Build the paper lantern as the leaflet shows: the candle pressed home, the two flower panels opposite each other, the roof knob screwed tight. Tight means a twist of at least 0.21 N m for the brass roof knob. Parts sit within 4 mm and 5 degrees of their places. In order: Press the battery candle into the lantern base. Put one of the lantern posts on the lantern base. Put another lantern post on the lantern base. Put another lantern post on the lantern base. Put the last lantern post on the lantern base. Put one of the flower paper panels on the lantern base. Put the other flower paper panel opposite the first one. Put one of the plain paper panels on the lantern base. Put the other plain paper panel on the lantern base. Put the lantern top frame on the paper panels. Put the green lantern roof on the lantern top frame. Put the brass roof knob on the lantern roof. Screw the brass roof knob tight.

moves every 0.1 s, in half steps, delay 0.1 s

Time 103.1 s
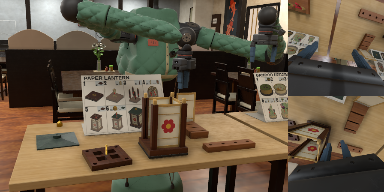C512 R544553559500600499568501574030e421468578 L647525599500600501404500472110e704521698

R513506565500462500500
R516508562500460500500
R517508560500462500500
R516510562500462500500
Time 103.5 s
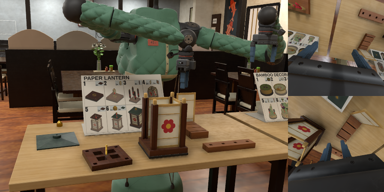C512 R548555573501600499544500590030e424469577 L646524599500600501404500472110e704521698

R514510566500460500500
R512510566500460500500e528506491
R512508563502462499500
R512508563503462500500
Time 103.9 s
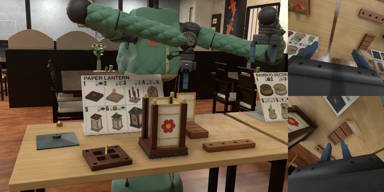C512 R551557586501600499516501599030e429470575 L647525598500600501404500472110e703521698

R513510565501462502500
R512510560500464500500
R511512559500464500500
R506514545500472500500
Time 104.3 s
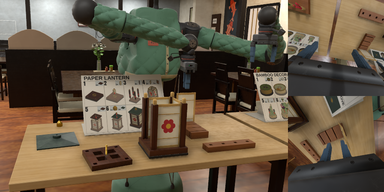C512 R554560599500600500489500599030e435471574 L647525599500600501404500472110e703521698

R504516532500482500500e525512494
R503514518500490500500e519508496
R502510509
hold
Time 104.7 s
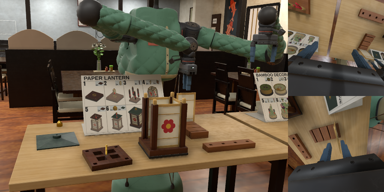C512 R556563606500600500473500596030e440472573 L647524599500600501404500472110e703520698

hold
R497498502
hold
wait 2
R497510502
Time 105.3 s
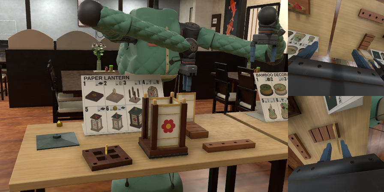C512 R556564606500600500473500596030e440473573 L647525599500600501404500472110e703521698

R498526504
R499546506
R499558506
R498552504
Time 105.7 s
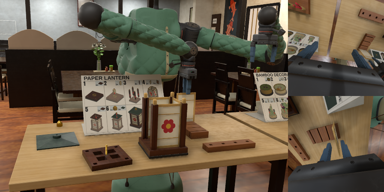C512 R556570607500600500473500596030e441477572 L647525599500600501404500472110e703521698

R496536501
R497514500
hold
hold
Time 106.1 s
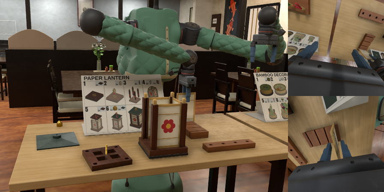C512 R556578607500600500473500596030e442482571 L647525598500600501404500472110e703521698

R497498502502500499470
hold
hold
hold
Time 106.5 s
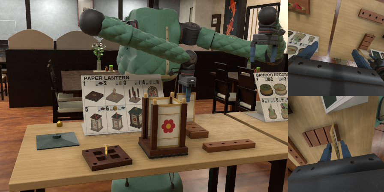C512 R556578607500600501473499596019e442482571 L647525599500600501404500472110e703521698

hold
hold
R498496504500500500500
R498484501e507490500
R498470501
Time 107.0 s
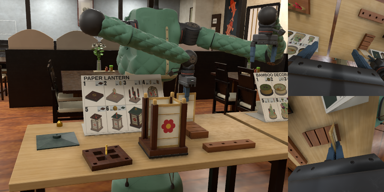C512 R556578607500600500473500596004e442482571 L647525599500600501404500472110e703521698

R500446503
R497430502500498500500
R488406491500492500500
R476398478500484500500e461450514
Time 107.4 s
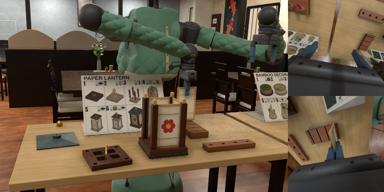C512 R556568607500600500473500596004e441476572 L647525599500600501404500472110e703520698

R461406461500474500500e444456519
R453422450500466500500e435468520
R450438443500464500500
R449446438500462500500
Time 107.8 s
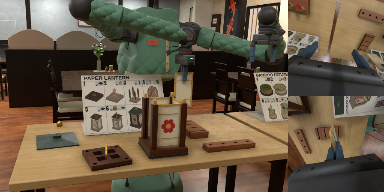C512 R550550600501600500456500590004e428466576 L646525599500600501404500472110e703520698

R446452438500462500500
R446452438500462500500
R446448438498460501500
R448446437498460501500e455492521
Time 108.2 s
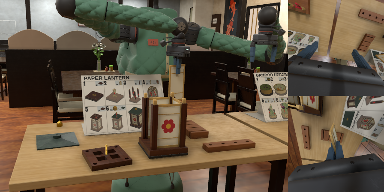C512 R539539586501600501433500574004e414464581 L647525598500600501404500472110e703520698

R450446435498460501500e464492519
R454448437500462500500e468496517
R451444437500462500500
R449444441500460500500
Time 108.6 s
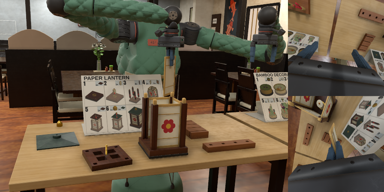C512 R529528572500600500414500552004e403462586 L647525599500600501404500472110e704521698

R446446438498460501500
R450454435498462501500
R456462431500460500500e491502504
R462474426500460500500e502502499
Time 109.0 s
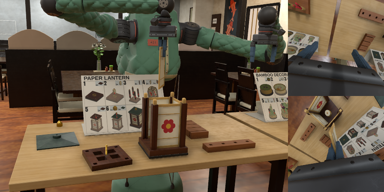C512 R518518559500600500403500526004e395462591 L646524599500600501404500472110e704521698

R463486423498462501500
R462498419498462501500
R468504419500462500500
R473506420500464500500
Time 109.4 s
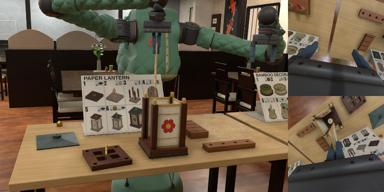C512 R511515542500600500400500497004e394463591 L647525598500600501404500472110e704521698

R482506436497470500500
R485506454497478500500
R491508474498488501500e519506488
R496510491500494500500e516502491
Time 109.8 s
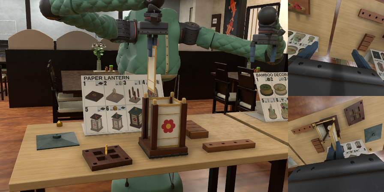C512 R506517528500600500403500475004e395466590 L646525598500600501404500472110e704521698

R499508498e511508492
R497506500e513510490
hold
hold
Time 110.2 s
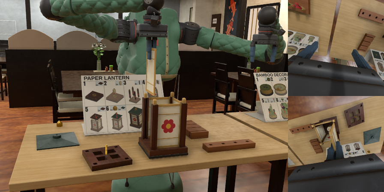C512 R506519526500600501404500473004e396466589 L646524599500600501404500472110e704520699

hold
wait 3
R501496504
hold
hold
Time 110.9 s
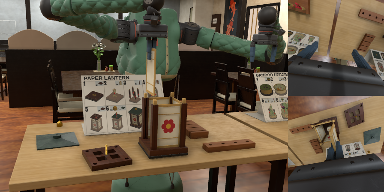C512 R506519526500600501404500473004e396466589 L646524598500600501404500472110e704521699

hold
R497506502
R497516502
R497522502
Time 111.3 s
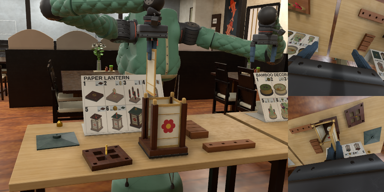C512 R506520526500600501404500473004e396466589 L646524599500600501404500472110e704521699

R497522502
R497520502
R498514504
R498512504
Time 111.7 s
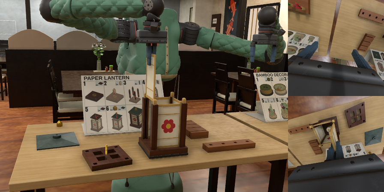C512 R506525526500600501404500473004e395469589 L646525598500600501404500472110e704521699

R498510501
R498508501
R500506503
hold
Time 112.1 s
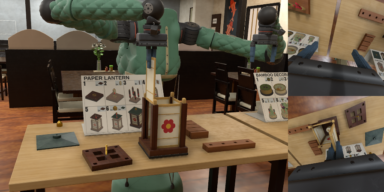C512 R506527526500600501404500473004e395470589 L646524598500600501404500472110e704521699

hold
hold
R498510501
R497526500
R497550500e514520489
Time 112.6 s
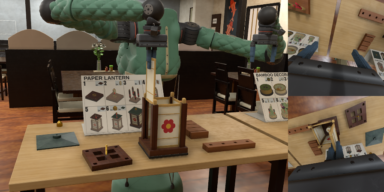C512 R506529526500600500404500473004e395471589 L646524599500600501404500472110e704521699

R497570500
R498582501
R498584504
R498584504
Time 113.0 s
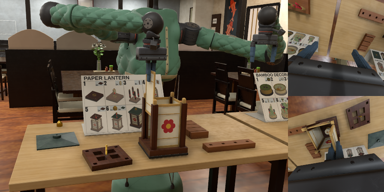C512 R506543526500600501404500473004e395476588 L646525598500600501404500472110e704521698

R497580502e518534487
R498578501
R500572503
R501554502
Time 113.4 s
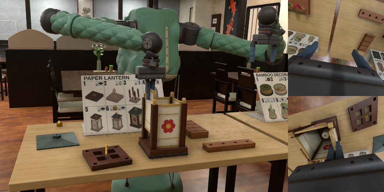C512 R506561526500600501404500473004e396482587 L646524598500600501404500472110e704521698

R501536502
R501524502
R498518501
R498512501
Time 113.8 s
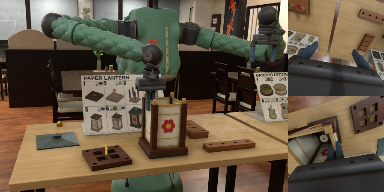C512 R506570526500600501404500473004e397487586 L646525598500600501404500472110e704521698

hold
hold
hold
R498502501500500500526
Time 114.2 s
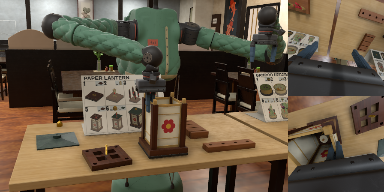C512 R506571526500600500404500473004e398488586 L646524599500600501404500472110e704521698

hold
hold
hold
hold
hold
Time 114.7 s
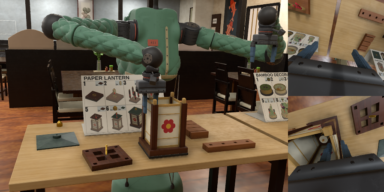C512 R506572526500600501404500473030e398488586 L646525598500600501404500472110e704521698

R498490504
R498480504
R500460503
R501438502e508478497
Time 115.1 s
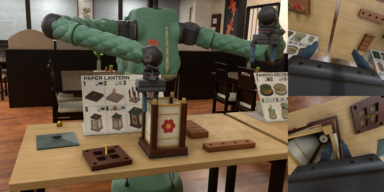C512 R506570526500600500404500473030e397487586 L646524599500600501404500472110e704521698

R496428498e506474498
R486436488e506478498
R470462470500500500506
R451488451
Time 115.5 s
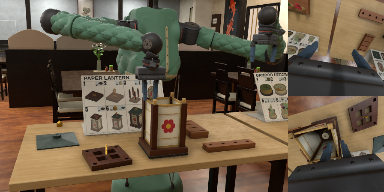C512 R505558525500600500404500473030e396482587 L646524599500600501404500472110e704520699

R436520448
R429546455
R427564462499498498504
R426572468e489532506
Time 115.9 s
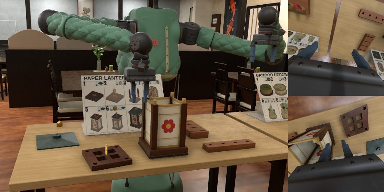C512 R494561515500600501404500473036e392484589 L646525598500600501404500472110e704521699

R424578472498500501500
R428578476
R426578478
R431574477
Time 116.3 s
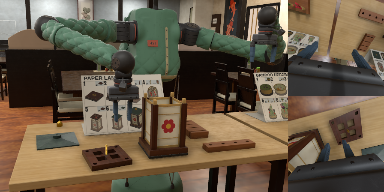C512 R478578508500600500404500472040e387491592 L646524598500600501404500472110e704521698

R440564480
R460546487
R476532495
R491518502
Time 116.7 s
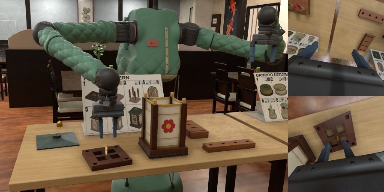C512 R466592504500600500404500472040e384497594 L646524598500600501404500472110e704521698

R499508506
hold
hold
hold
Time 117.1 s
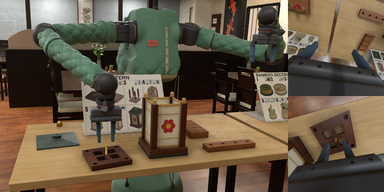C512 R465595504500600500404500472040e384498594 L646524598500600501404500472110e704521698

hold
hold
R501496502
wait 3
R501506504
R502520506
R502540506500498500500
R504552505
